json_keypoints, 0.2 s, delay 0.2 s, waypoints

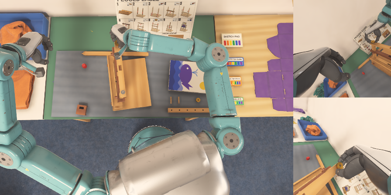R 596 -23 332, 5 20 -98, 99 11 7, 20, tips 14 30 124, 24 65 125, 7 65 125. L 560 224 508, 0 0 -100, -91 42 0, 33, tips 15 -23 125, 24 -70 125, 7 -71 126. Base. Camera 188 13 1154, 16 -7 -98, -38 -93 0
{"right": {"points": [590.6, -46.4, 449.6, 576.3, -24.8, 330.7, 616.3, -20.4, 333.5], "thumb": [13.6, 29.6, 123.9], "index": [23.7, 65.2, 125.0], "middle": [6.5, 64.6, 124.7]}, "left": {"points": [560.4, 223.9, 628.1, 536.6, 235.2, 508.1, 584.3, 212.9, 508.1], "thumb": [15.5, -22.9, 124.6], "index": [23.8, -70.1, 125.2], "middle": [6.8, -71.0, 125.7]}, "base": [0.0, 0.0, 0.000]}

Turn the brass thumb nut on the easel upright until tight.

{"right": {"points": [590.8, -48.0, 449.4, 582.6, -42.6, 327.5, 610.9, -5.9, 336.4], "thumb": [13.6, 26.4, 123.8], "index": [23.7, 68.2, 125.0], "middle": [6.5, 67.6, 124.7]}, "left": {"points": [560.4, 222.8, 627.4, 536.5, 234.9, 507.5, 584.0, 211.9, 507.3], "thumb": [15.6, -23.4, 124.7], "index": [23.8, -70.8, 125.1], "middle": [6.8, -70.9, 125.7]}, "base": [0.0, 0.3, 0.001]}
